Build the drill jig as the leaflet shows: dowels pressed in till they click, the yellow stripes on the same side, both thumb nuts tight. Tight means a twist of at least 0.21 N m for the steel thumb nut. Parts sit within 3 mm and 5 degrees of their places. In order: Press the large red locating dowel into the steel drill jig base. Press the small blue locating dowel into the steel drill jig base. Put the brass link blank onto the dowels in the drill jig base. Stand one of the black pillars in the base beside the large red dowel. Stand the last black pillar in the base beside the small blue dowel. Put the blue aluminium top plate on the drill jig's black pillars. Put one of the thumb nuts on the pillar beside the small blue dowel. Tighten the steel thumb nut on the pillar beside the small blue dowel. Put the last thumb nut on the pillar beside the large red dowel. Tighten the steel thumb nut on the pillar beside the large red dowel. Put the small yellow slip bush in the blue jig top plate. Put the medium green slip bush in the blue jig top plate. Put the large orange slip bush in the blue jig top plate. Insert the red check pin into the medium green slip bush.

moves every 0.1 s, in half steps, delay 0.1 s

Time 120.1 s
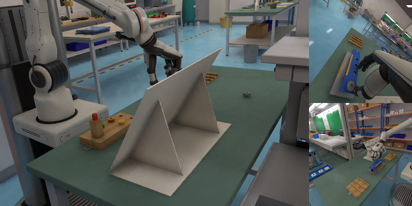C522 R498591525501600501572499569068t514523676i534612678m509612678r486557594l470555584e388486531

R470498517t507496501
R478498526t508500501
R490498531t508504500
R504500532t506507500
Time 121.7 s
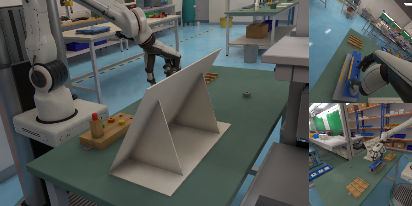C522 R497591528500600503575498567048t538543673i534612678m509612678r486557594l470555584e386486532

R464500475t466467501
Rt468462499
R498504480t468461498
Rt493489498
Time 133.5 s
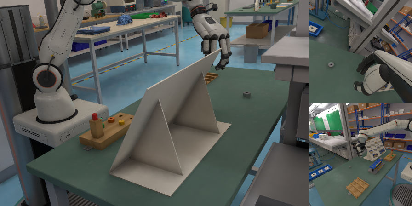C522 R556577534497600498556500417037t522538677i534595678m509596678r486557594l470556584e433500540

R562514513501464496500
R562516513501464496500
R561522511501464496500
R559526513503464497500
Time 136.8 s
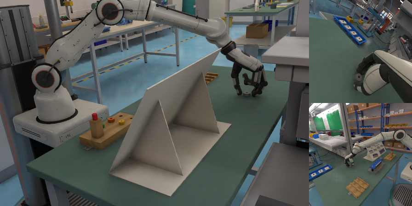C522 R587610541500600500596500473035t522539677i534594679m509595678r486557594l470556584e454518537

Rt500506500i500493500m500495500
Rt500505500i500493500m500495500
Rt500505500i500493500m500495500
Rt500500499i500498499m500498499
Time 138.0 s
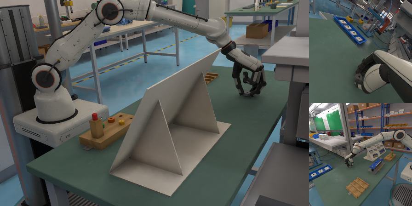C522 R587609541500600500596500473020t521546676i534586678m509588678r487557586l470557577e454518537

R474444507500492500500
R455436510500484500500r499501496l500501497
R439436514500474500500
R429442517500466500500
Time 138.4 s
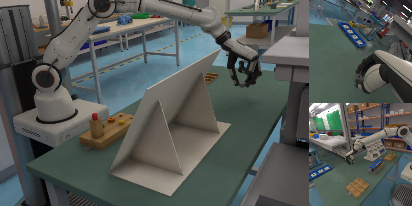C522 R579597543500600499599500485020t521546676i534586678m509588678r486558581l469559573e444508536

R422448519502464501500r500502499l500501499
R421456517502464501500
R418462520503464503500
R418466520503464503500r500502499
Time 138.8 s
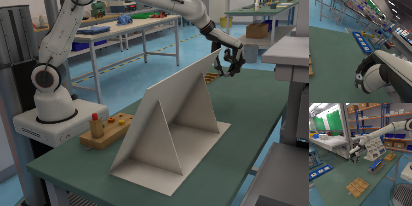C522 R562587547501600499599499512020t521546676i534586678m509588678r486560580l469560573e428497534

R415470521502464504500
R412472521502464504500
R414478522502464504500
R414482522503464503500
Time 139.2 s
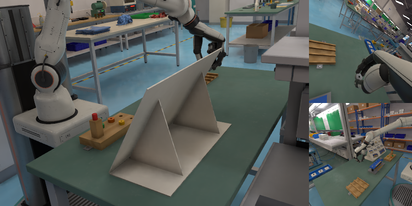C522 R544581552501600499592500538020t521546676i534586678m509588678r486561579l469560572e414491532

R412486521503464503500
R412492521500464503500
R411500523502464504500
R415512521502470504500
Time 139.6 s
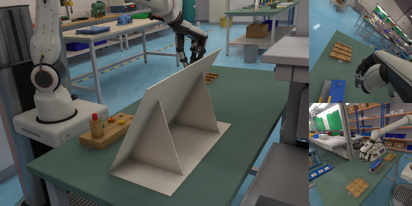C522 R525580557501600499579499562020t521546676i534586678m509588678r486561579l469560572e401487532

R432524516502480504500
R450528513502488504500
R475526505
R492518501
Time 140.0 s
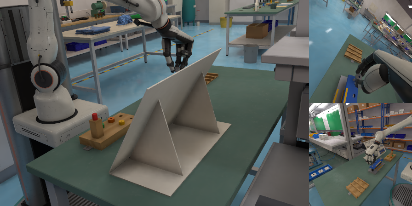C522 R514585560501600499572500569020t521546676i534586678m509588678r486561579l469560572e396487532

hold
hold
hold
R497498497497500500500
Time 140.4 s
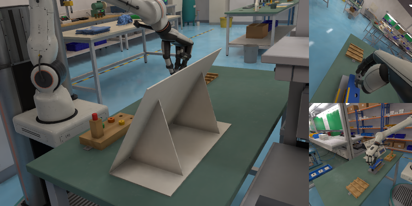C522 R514586560500600500572500569020t521546676i534586678m509588678r486561579l469560572e396487532

R497500497
R497500497498500499500
hold
R498502499
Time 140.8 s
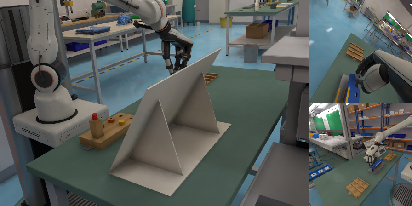C522 R514587559500600498572501569020t521546676i534586678m509588678r486561579l469560572e396487532

R498504499
R498506499
R498504499
R498504499
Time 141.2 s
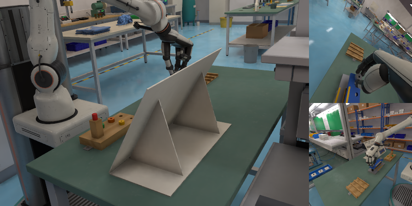C522 R514588559500600498572501569020t521546676i534586678m509588678r486561579l469560572e397487532

R498504499
hold
hold
hold
R497502500
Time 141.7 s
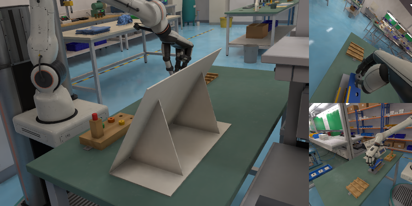C522 R514589559500600498572501569020t521546676i534586678m509588678r486561579l469560572e397487532

R497506500
R498508499
R498504499
hold
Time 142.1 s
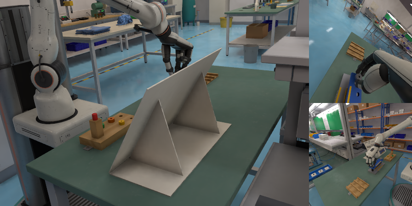C522 R514590559500600498572501569020t521546676i534585678m509588678r486561579l469560572e397487532

R498502499
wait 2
Rt502508498i499496499m500496498
Rt500499500i500499500m500499500
Ri500501500m500501500
Rt500499500i500502500m500502500
Rt500499500i500503500m500503500
Rt500498500i500503500m500503500
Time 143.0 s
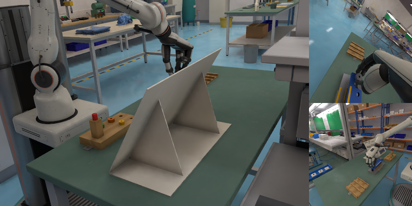C522 R514591559500600498572501569025t521543677i534588678m509590678r486561579l469560572e398487532

Rt500491500i500509500m500508500r500498505l501497503
Rt500487500i500514500m500512500l500498504
Rt500484500i500517500m500516500r500496506l501497508
Rt500485500i500515500m500514500r500498507l500499505
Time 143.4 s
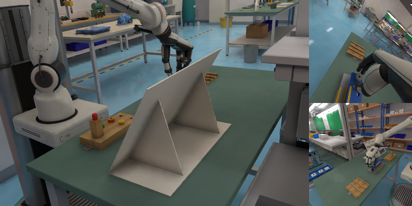C522 R514591559500600498572501569051t521530677i534603678m509603678r486558585l469557577e398487532

Rr500499506
Rm500504500r500501505l501500502
Rr500500503l501500502
Rr500500503l501500502
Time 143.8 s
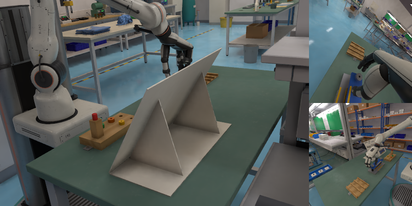C522 R514591559500600498572501569070t521521677i534611678m509612678r486557592l470556582e398487532

R506498505l500500503
R518500515504500498500
R520500517506500499500
hold
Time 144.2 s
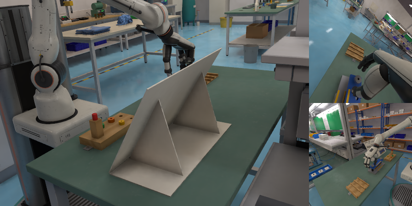C522 R517591562500600500572500569071t521520677i534612678m509612678r486557594l469556584e401487532

R499498502
hold
hold
R502498520
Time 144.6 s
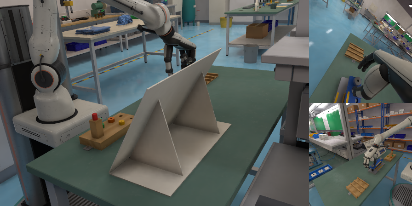C522 R517591562500600501572499569071t521520677i534612678m509612678r486557594l469556584e401487532

R504498539500500497500
R507498542
R510496532t501506500
R521498522t500509500
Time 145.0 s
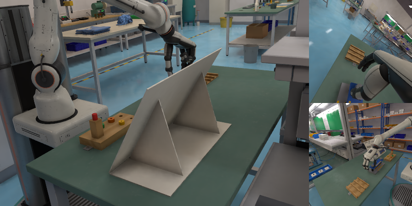C522 R519591570501600500572499569078t523513677i534612678m509612678r486557594l469556584e403488533

R529498511t498511500
R533496498t496511499
R531496487t494508499
R525498474t490505499
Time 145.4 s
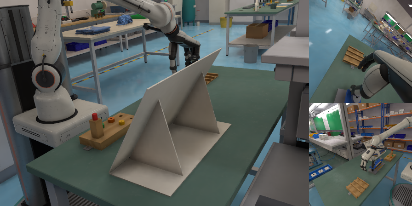C522 R525591572501600500573499569064t526527676i534612678m509612678r486557594l469556584e408489534

R514500467t491499500
R501500464t493495500
R488500467t496492500
R478500474t499490501
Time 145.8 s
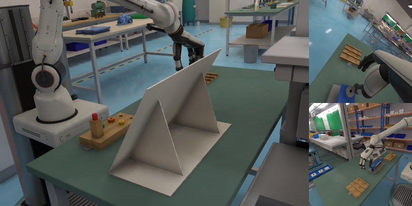C522 R526591565501600500572499569061t516530675i534612678m509612678r486557594l469556584e408489533

R470500483t501489501
R467500496t504490501
R467500509t506492501
R473500520t508496501
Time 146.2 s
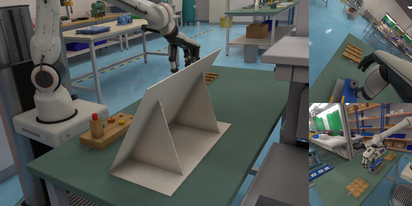C522 R520591564502600500572498570075t515516676i534612678m509612678r486557594l469556584e403488532

R483498527t509500501
R494498532t508504500
R507498529t505508500
R519498521t502510500
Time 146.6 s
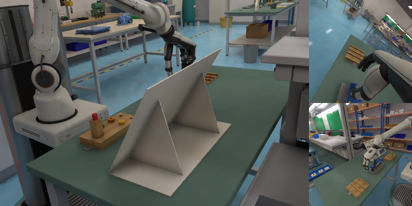C522 R519591570501600500572499569078t525513677i534612678m509612678r486557594l469556584e403488533

R527498512t499510500
R531498500t497510499
R529498487t494507499
R523498475t492503499
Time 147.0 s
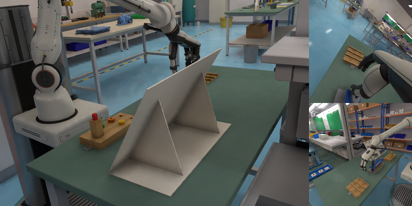C522 R525591572501600500572499569065t528526676i534612678m509612678r486557594l469556584e408489534

R514498467t491499500
R501500464t492495500
R490500465t494491501
R478500474t497488501
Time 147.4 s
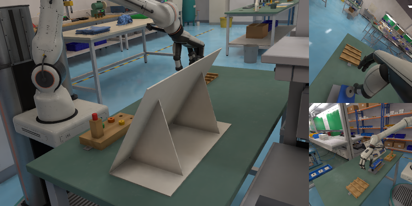C522 R526591565502600500572499569061t518530675i534612678m509612678r486557594l469556584e409489533

R469500484t500488501
R464502496t503489501
R465500508t506493501
R473500520t507497501
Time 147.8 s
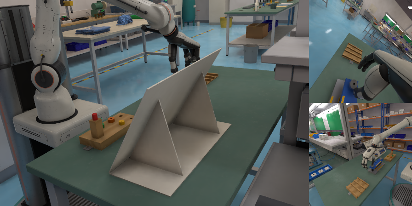C522 R520591564502600500572498570075t515515676i534612678m509612678r486557594l469556584e403488532

R483498527t508501500
R496498530t507504500
R507498529t506508500
R519498521t503510500
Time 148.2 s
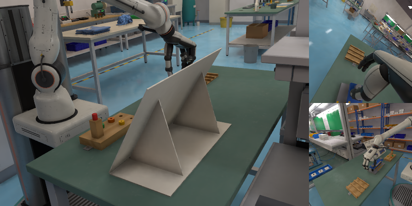C522 R519591570501600500572499569079t525512677i534612678m509612678r486557594l469556584e403488533

R527498512t500511500
R530498499t496510500
R530498489t494508500
R523498475t491504499
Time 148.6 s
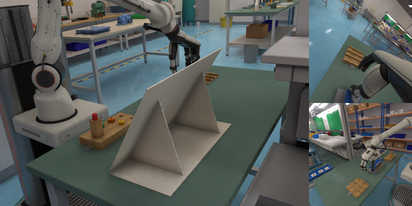C522 R525591572501600500572499569065t528526677i534612678m509612678r486557594l469556584e408489534

R514498467t491499499
R501498464t492495500
R490500465t494492501
R477500471t497489501
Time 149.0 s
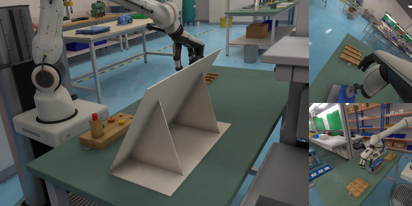C522 R526591565502600500572499569061t518529676i534612678m509612678r486557594l469556584e409489533

R467500480t500489501
R458500488t503490501
R454500493t505493500
R468500497t505498500
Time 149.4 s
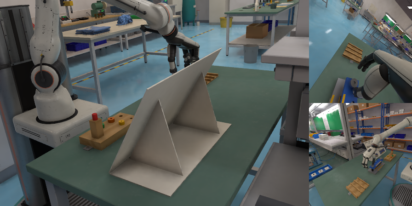C522 R519591562502600501572498569073t518518677i534612678m509612678r486557594l469556584e401487532

Rt503502500
Rt502504500
hold
R499498502
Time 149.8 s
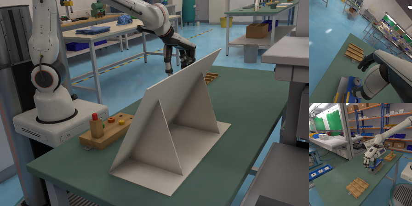C522 R517591562502600500572499569071t521520677i534612678m509612678r486557594l469556584e400487532

R502496520502500501500
R506496536
R508498538
R512498533500500500500
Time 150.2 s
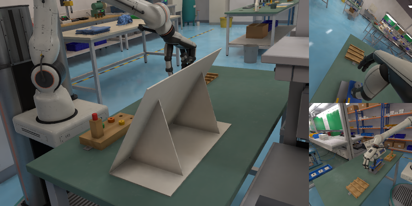C522 R518591569500600501572499569078t522513677i534612678m509612678r486557594l469556584e402488533

R521498522t499510500
R528498513t497511500
R531498497t495511500
R531498484t493508499
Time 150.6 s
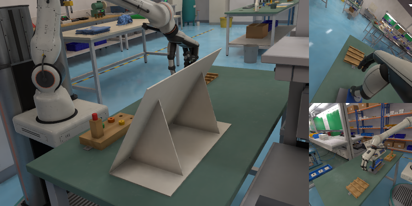C522 R523591573500600501573500569069t529522677i534612678m509612678r486557594l469556584e407489534

R526498472t489505499
R518498466t486502499
R509498461t483499499
R491502464t489493500
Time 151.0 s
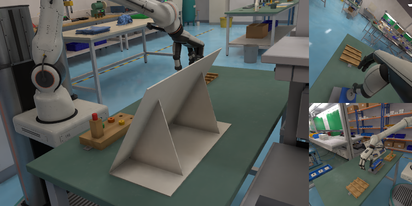C522 R527591567500600501573499569062t518529676i534612678m509612678r486557594l469556584e410489533

R478498474t499493500
R470496483t503494501
R461500488t506497501
R455500494t507498501
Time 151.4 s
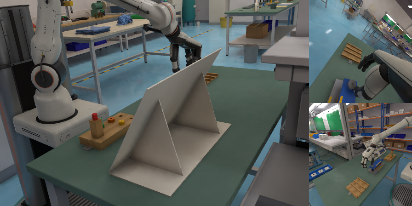C522 R521591562501600501572499569070t517521676i534612678m509612678r486557594l469556584e404488532

R470498499t506499500
R490498500t503500500
Rt500501500
R498498499t499501500
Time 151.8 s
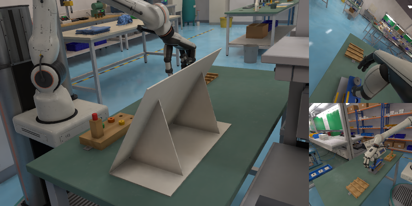C522 R517591562501600501572499569070t522521677i534612678m509612678r486557594l469556584e401487532

hold
R491498492499500502500
R483498486497500503500t500503500i500497500m500497500
R485498487t500505500i500495500m500495500
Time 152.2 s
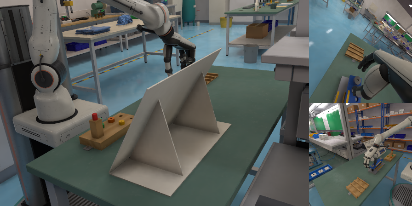C522 R516591561499600500572500569069t522522677i534611678m509612678r486557594l469556584e400487532

R491500492i500495500m500495500
R495500496t500504500i500495500m500495500
Rt500504500i500494500m500495500
Ri500494500m500495500
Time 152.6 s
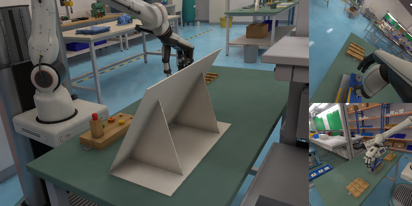C522 R515591560499600500572501569056t522527677i534604678m509605678r486557594l469556584e399487532

Rt499504500i500494500m500495500
Rt499504500i500494500m500495500
Rt500504500i500494500m500495500
Rt500505500i500494500m500495500
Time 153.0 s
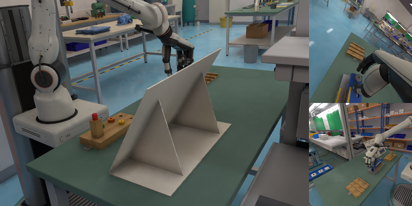C522 R515591560499600500572501569044t521532677i534596678m509598678r486557594l469556584e399487532

Rt500505500i500494500m500495500
Rt500505500i500494500m500495500
Rt500505500i500494500m500495500
Rt500505500i500494500m500495500
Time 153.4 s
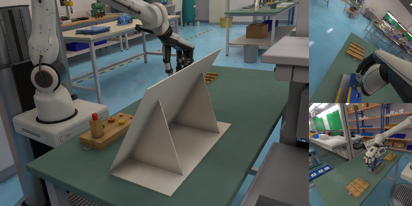C522 R515591560499600500572501569031t521538677i534588678m509592678r486557594l469556584e399487532

Rt500505500i500494500m500495500
Rt500505500i500494500m500495500
Rt500501500i500499500m500495500
R498498499498510499500m500495500
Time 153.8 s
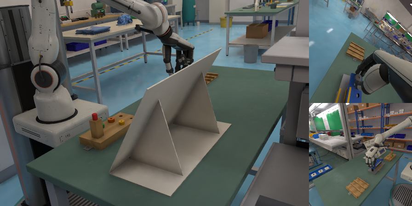C522 R515591560499600500572501569023t521541677i535584679m509585678r486557594l469556584e399487532

R500498497498522499500i499500499m500495500
R497498497500530500500t500506498i499495498m500499499
R498500499500534500500t501516496i498490497m500495497r500500497l501500497
R497500497498534499500t503524493i498486496m500491495r500500496
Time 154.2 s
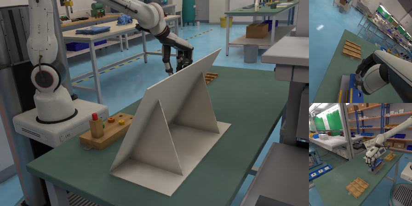C522 R515591560499600500585501552021t520542676i534584678m509584678r486557593l470556584e394487532

R497498497498532499500t505527492i497485495m499489495r500500496l501501496
R498498499498528499500r500500496l501501496
R498498499498526499500t507523494i497488496r500500496
R498498499498526499500t509526493i497487496m500488495r500500496l500501497
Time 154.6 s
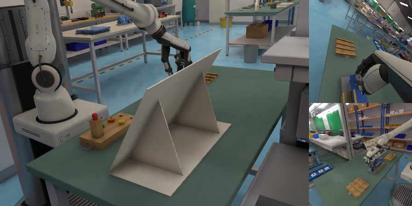C522 R515591560500600500595501532019t516543676i534582678m508584678r486557588l470557579e390486532

R498498499499526502500t510526492r500501496l500501497
R500498497499524502500t511526492m499487494r499501496l500501497
R498498499498524499500t512525492r499501496l500501497
R497498497498526499500
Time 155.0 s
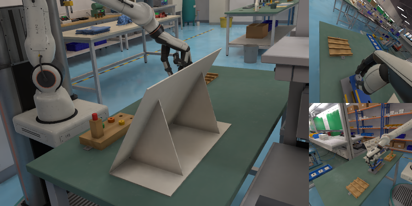C522 R515591560500600499599501515018t516544676i535582679m508584678r486558583l469558575e389486532

R498498499500528500500t513525492i496487495r500502497l500501497
R500498497499530502500
R500498497497530500500
R498498496497534500500r499502499
